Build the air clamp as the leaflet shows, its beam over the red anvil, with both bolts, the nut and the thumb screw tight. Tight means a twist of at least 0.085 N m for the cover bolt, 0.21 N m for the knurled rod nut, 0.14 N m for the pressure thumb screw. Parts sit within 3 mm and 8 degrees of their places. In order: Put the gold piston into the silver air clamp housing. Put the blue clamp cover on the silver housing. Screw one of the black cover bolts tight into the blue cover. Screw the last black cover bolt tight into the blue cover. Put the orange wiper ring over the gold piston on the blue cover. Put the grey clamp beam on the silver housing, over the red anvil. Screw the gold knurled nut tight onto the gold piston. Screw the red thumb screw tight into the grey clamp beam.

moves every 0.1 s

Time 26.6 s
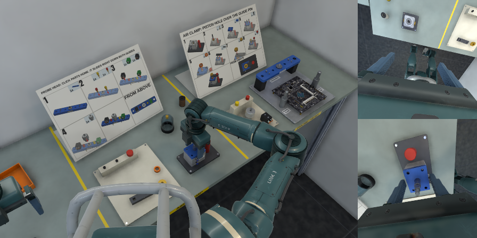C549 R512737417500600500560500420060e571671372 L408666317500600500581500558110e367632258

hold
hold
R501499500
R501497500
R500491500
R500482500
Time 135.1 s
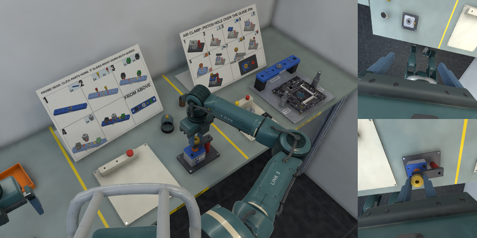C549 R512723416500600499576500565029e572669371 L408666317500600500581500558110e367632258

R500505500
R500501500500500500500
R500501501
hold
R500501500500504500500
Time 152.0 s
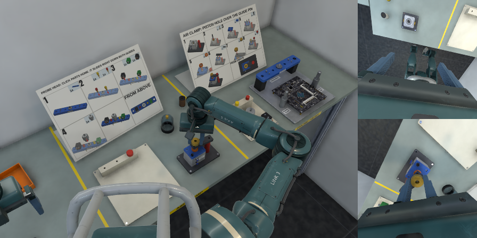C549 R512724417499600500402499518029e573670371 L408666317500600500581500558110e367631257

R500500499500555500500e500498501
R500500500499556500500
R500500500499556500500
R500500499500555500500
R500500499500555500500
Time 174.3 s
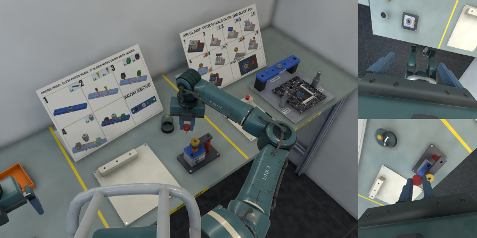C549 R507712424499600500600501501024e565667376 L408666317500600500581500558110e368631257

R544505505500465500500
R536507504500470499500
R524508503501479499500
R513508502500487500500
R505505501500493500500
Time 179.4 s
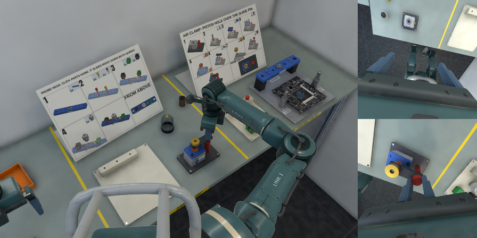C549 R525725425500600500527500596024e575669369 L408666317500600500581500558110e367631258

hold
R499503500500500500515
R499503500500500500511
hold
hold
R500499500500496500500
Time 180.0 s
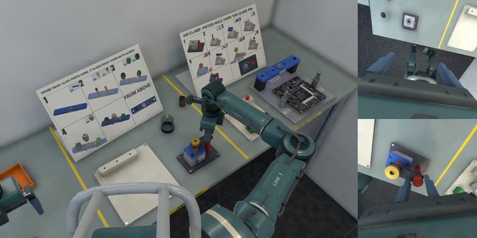C549 R524726425500600500527500596035e575669370 L408666317500600500581500558110e367631258

R500499500500476500500
R500499500500455500500
R500500500500446500500
R500500500500445500500
R500500500500445500500
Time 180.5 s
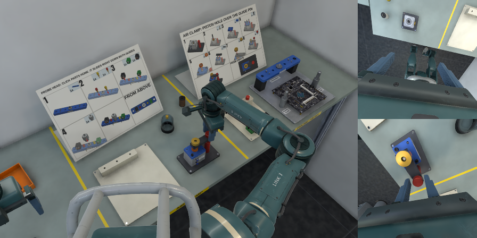C549 R524725425500600500452500588035e575670370 L408666317500600500581500558110e367631258

R499500500500444501500
R499500500500444501500e502497500
R500500500501444500500
R501499500501444500500
R501500499500445500500
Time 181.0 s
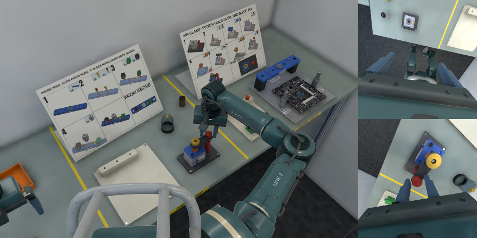C549 R524725425500600500400500501035e575669369 L408666317500600500581500558110e367631258

R500500500500445500500
R500500500500444500500
R500500500500444500500
R500500500500445500500
R500500500500444500500
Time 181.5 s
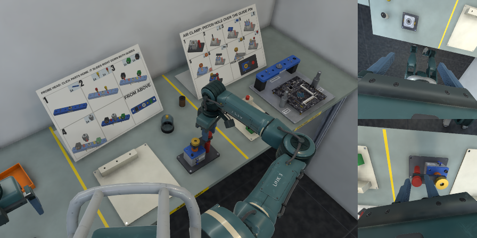C549 R524725425500600500449500414035e575670369 L408666317500600500581500558110e367631258

R500500500500444500500e500497500 Le501500500
R500500500500444500500
R500499500500445501500
R500500500500444500500
R500500500500444500500
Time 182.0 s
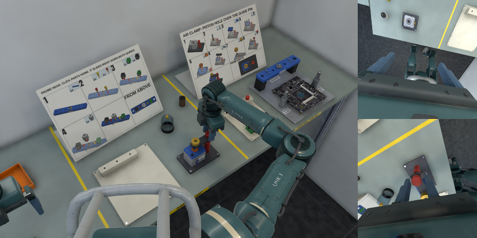C549 R524725425500600500550500414035e575669369 L408666317500600500581500558110e368631257

R500500500500444500500
R500500500500445500500
R500500500500444500500
R500500500500444500500e500497501
R500500500500444500500
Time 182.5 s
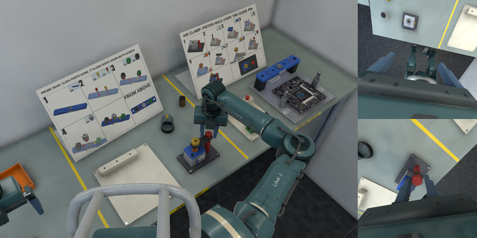C549 R524725425500600500600500502035e575669370 L408666317500600500581500558110e368631257

R500499501500448500500
R500500500500468500500
R500500500500489500500
R500500500
hold
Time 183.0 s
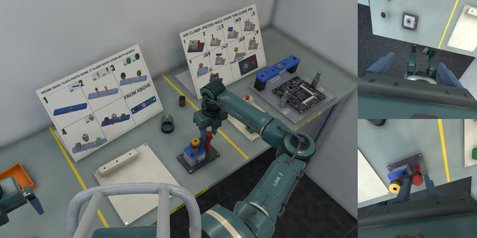C549 R524725425500600500587500549035e575669370 L408666317500600500581500558110e367631257

R500500500500500500465
hold
hold
hold
R500500500500504500500
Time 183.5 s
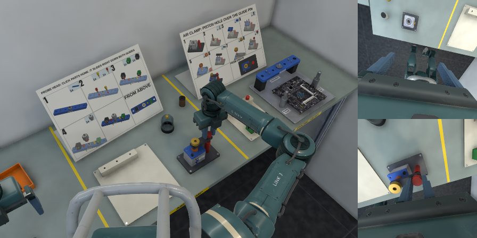C549 R524725425500600500587500549024e575669370 L408666317500600500581500558110e367631257

R500500500500524500500
R500500500500545500500
R500500500500554500500
R500500500500555500500
R500500500500556500500
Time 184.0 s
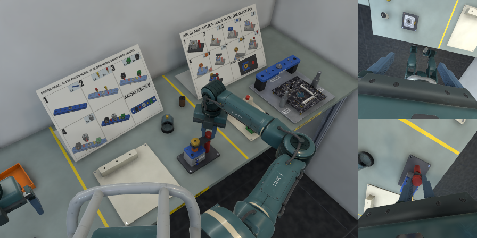C549 R524725425500600500594500465023e575670370 L408666317500600500581500558110e367631257

R500500500500556500500e500497500 Le501500500
R500500500500556500500
R500500500500556500500
R500500500500555500500
R500500500500556500500
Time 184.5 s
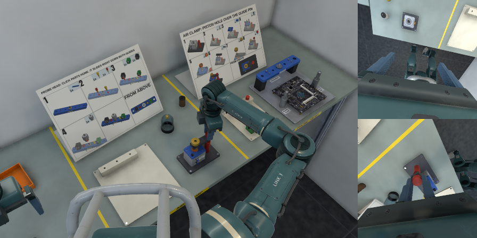C549 R524725425500600500515500401023e575669369 L408666317500600500581500558110e368631257

R500500500500556499500
R500500500500555499500
R500500501500556500500
R500500500500556500500e501498500
R500500500500556500500 Le499503502
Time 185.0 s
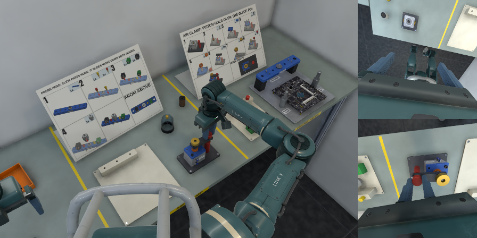C549 R524725425500600500421500438023e575669370 L408666317500600500581500558110e368631257

R500500500500556500500
R500500500500555500500
R499500500500555500500
R499500500500556500500e500498501
R499500500500556500500
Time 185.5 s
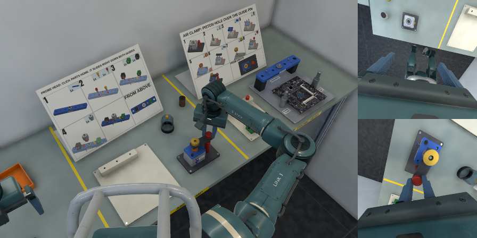C549 R525725425500600500408500538023e575669369 L408666317500600500581500558110e367632258

R499500500500556500500
R499500500500556501500
R499500500500555501500
R499500500500556501500
R499500500499556500500
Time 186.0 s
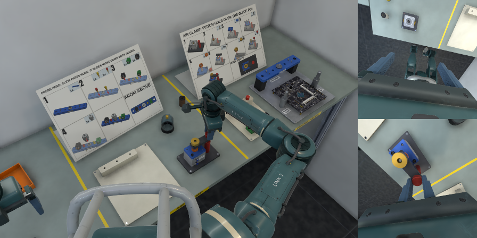C549 R525725425500600500488500599023e575670369 L408666317500600500581500558110e367632258

R499500500499552500500e500497501
R499500500500532501500
R499500499500511501500
hold
hold
R499500500500500500515
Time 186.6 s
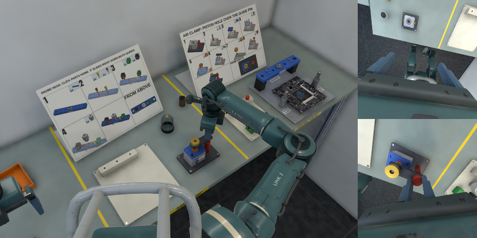C549 R524725425500600500527500596023e575669369 L408666317500600500581500558110e367632258

R500500500500500500511
R500500500
hold
R500500500500496500500
R500500500500476500500
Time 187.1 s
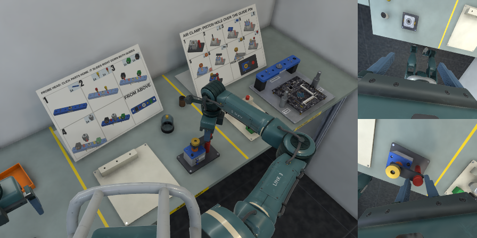C549 R524725425500600500525500597034e575669370 L408666317500600500581500558110e367632258

R500500500500455500500
R501500500500446500500
R501500500500445500500
R500500500500444500500
R500500500500444500500
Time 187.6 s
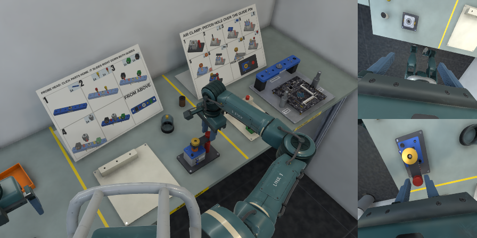C549 R524725425500600500435500576034e575669369 L408666317500600500581500558110e367632258

R500500500500444500500
R500500500500445500500
R500500500500444500500e501497501
R500500500500444500500
R500500500501445500500
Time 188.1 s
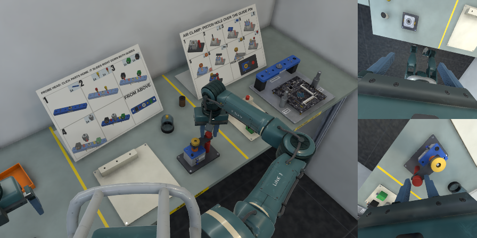C549 R524725425500600500402500481034e575669370 L408666317500600500581500558110e367632258

R500501500500444500500
R500500500500444500500
R500500500500445500500
R500500500500445500500
R500500500500444500500
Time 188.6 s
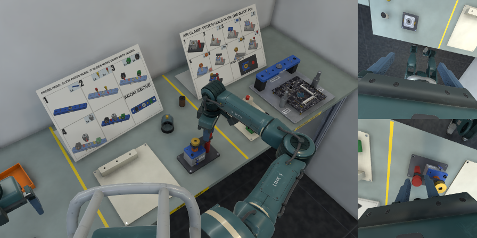C549 R524725425500600500468500405034e575670370 L408666317500600500581500558110e367632258

R500500500500444500500e500497500 Le501500500
R500500500500444500500
R500499500500444501500
R500500500500444500500
R500500500500445500500
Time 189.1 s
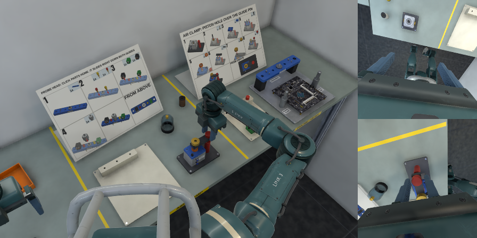C549 R524725425500600500567500426034e575669369 L408666317500600500581500558110e368632258

R500500500500444500500
R500500500500444500500
R500500500500444500500
R500500500500445500500e500498501
R500500500500448500500
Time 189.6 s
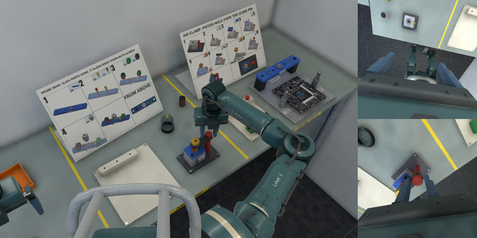C549 R524725425500600500597500522034e575669369 L408666317500600500581500558110e367632258

R500500500500467500500
hold
hold
hold
R500500500500500500465
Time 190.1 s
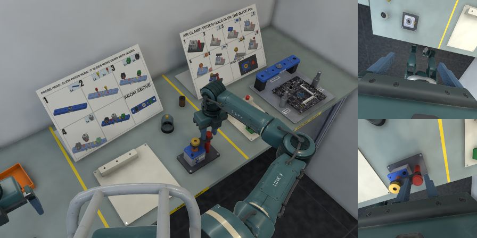C549 R524725425500600500587500549034e575669370 L408666317500600500581500558110e367632258

hold
hold
hold
hold
hold
R500500500500513500500
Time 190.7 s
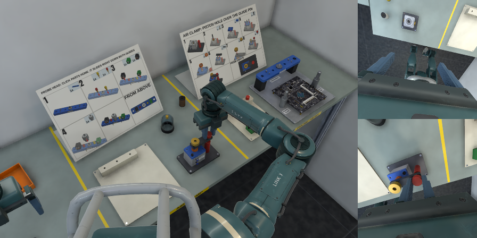C549 R524725425500600500588500547023e575669370 L408666317500600500581500558110e367632258

R500500500500535500500
R500500500500550500500
R500500500500555500500
R500500500500556500500
R500500500500556500500e501497501
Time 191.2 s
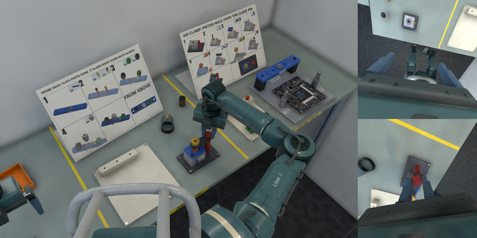C549 R524725425500600500589500455023e575670369 L408666317500600500581500558110e367632258

R500500500500556500500
R500500500500556500500
R500500500500556500500
R500500500500555500500
R500500500500555500500
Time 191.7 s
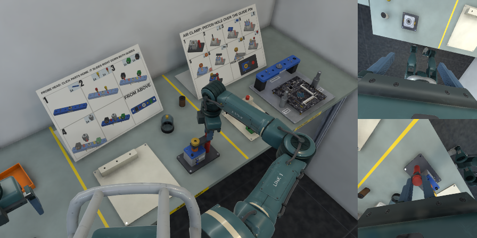C549 R524725425500600500505500400023e575669369 L408666317500600500581500558110e367631258

R500500500500556500500
R500500500500556500500
R500500500500556500500e500498501
R500500500500556500500
R500500500500556500500
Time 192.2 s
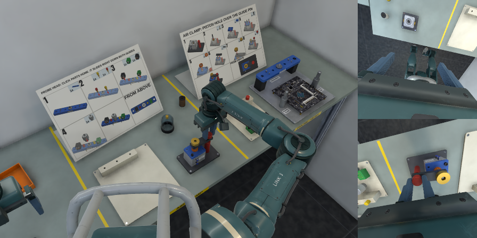C549 R524725425500600500415500447023e575669369 L408666317500600500581500558110e367631258

R500500500500556500500
R499500500500556500500
R499500500500556500500
R499500500500555501500
R499500500500555501500e500497500 Le501500500
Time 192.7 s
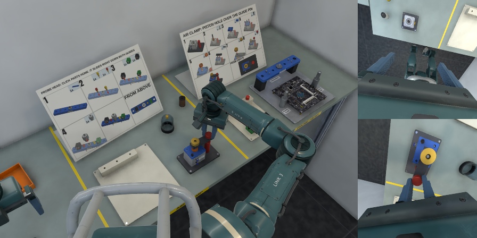C549 R525725425500600500412500547023e575670369 L408666317500600500581500558110e367631258

R499500500500556501500
R499500500500556500500
R499500500500556500500
R499500500500556501500
R499500500500556501500
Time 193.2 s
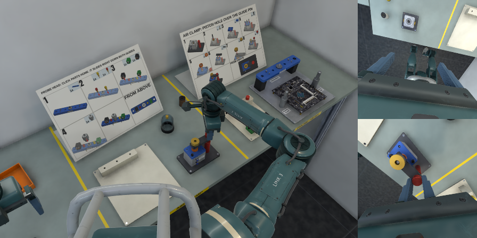C549 R525725425500600500499500600023e575669369 L408666317500600500581500558110e368631258

R499500500500543501500
R499500500500521500500
hold
hold
R499500500500500501514
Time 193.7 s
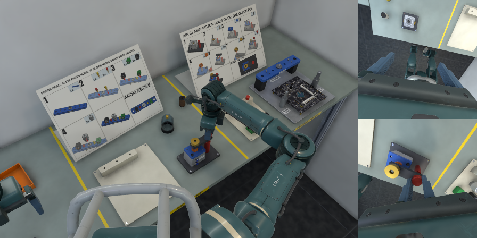C549 R524725425500600500527500596023e575670370 L408666317500600500581500558110e368631258

R499500500500500501511
hold
hold
R501500500500496500500
R501500500500476500500
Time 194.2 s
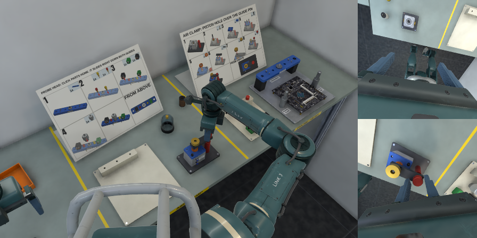C549 R524725425500600500520500598034e575670369 L408666317500600500581500558110e368631257

R500500500500455500500e500497501
R500500500500446500500
R500500500500444500500
R500501500500444500500
R500500500501445500500
